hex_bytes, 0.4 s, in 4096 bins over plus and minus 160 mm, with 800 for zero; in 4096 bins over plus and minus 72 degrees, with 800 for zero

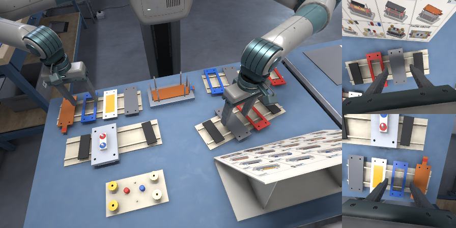R -374 543 454, 0 100 0, -99 0 -17, 76. L 198 545 355, 0 100 0, -90 0 -43, 76. Base. Camera 603, -4 82 57, 100 5 0

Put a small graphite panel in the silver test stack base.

7FC7FA7FD8008008006777EC7EE7F3800800800678800800800
